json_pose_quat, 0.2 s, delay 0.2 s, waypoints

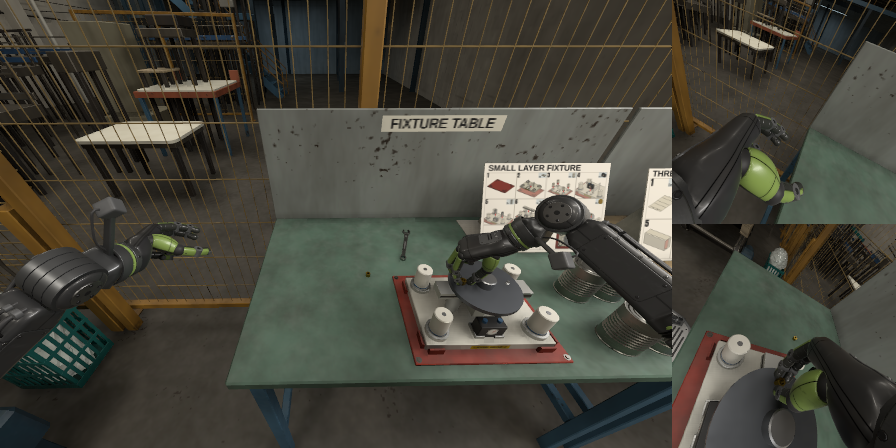R 489 -304 141, 0 -1 -100, 34 94 -1, 8, tips 15 37 124, 24 60 125, 6 60 125, -10 40 66, -21 39 60. L 517 304 233, 54 -61 -57, -74 -67 1, 63, tips 15 -8 124, 24 -86 126, 6 -86 125, -10 -40 66, -21 -39 59. Base. Camera 111 0 583, 80 0 -60, 0 -100 0
{"right": {"position": [0.489, -0.304, 0.141], "rotation": [0.001, -0.173, -0.985, 0.007], "gripper": 0.008, "thumb": [0.015, 0.037, 0.124], "index": [0.024, 0.060, 0.125], "middle": [0.006, 0.060, 0.125], "ring": [-0.010, 0.040, 0.066], "little": [-0.021, 0.039, 0.060]}, "left": {"position": [0.517, 0.304, 0.233], "rotation": [0.190, 0.811, -0.360, 0.421], "gripper": 0.063, "thumb": [0.015, -0.008, 0.124], "index": [0.024, -0.086, 0.126], "middle": [0.006, -0.086, 0.125], "ring": [-0.010, -0.040, 0.066], "little": [-0.021, -0.039, 0.059]}, "base": [0.000, 0.000, 0.000]}

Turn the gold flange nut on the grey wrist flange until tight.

{"right": {"position": [0.488, -0.303, 0.142], "rotation": [-0.002, -0.388, -0.921, 0.005], "gripper": 0.000, "thumb": [0.017, 0.052, 0.118], "index": [0.022, 0.051, 0.122], "middle": [0.006, 0.053, 0.122], "ring": [-0.010, 0.040, 0.063], "little": [-0.021, 0.039, 0.058]}, "left": {"rotation": [0.189, 0.811, -0.364, 0.417], "gripper": 0.064, "middle": [0.006, -0.085, 0.125]}, "base": [0.000, 0.000, 0.001]}
